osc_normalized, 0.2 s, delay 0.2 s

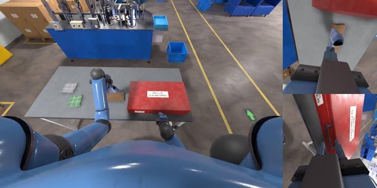R 350 -153 929, 69 -2 -72, 72 -2 69, 33. L 571 257 1045, 33 -2 -95, -94 3 -33, 3. Base. Head 0 58. Camera 98 -1 1671, 53 0 -85, 0 -100 0

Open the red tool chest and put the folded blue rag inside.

[0.042, -0.006, -0.035, 0.000, 0.000, 0.000, 0.42, 0.030, 0.101, 0.002, 0.000, 0.000, 0.000, 1.00, 0.000, 0.000, 0.000, 0.000, 0.000]
